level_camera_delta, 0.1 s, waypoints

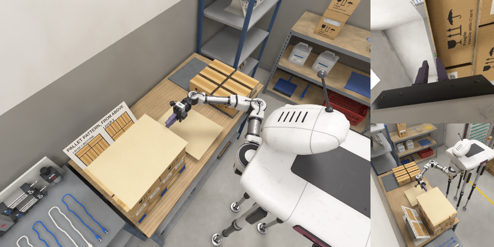R -89 902 612, -61 2 -79, 1 100 1, 20. Base. Camera 2081, 0 83 56, 100 0 0

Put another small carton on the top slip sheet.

R496498495499501501501 B500500500
